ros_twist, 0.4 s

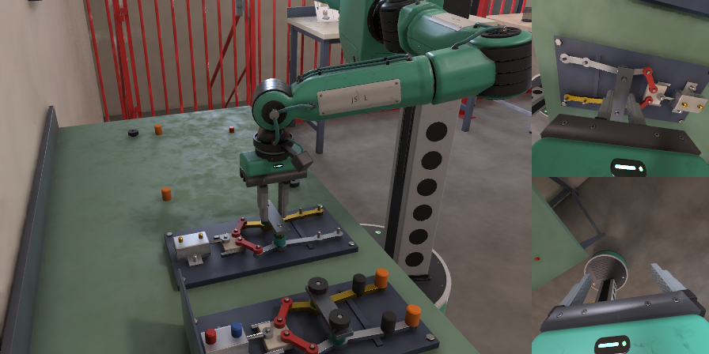R 456 -321 1144, -1 0 -100, -9 -100 0, 110. L 415 650 929, 0 0 -100, 96 27 0, 25. Base. Camera 471 1393 1397, -5 -88 -47, -100 6 0

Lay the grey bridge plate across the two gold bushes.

right_twist: {linear: {x: 0.000, y: 0.000, z: 0.000}, angular: {x: 0.00, y: 0.00, z: 0.00}}
right_gripper: {position: 0.110}
left_twist: {linear: {x: 0.001, y: 0.000, z: -0.019}, angular: {x: 0.00, y: 0.00, z: 0.00}}
left_gripper: {position: 0.000}
cmd_vel: {linear: {x: 0.000, y: 0.000}, angular: {z: 0.000}}
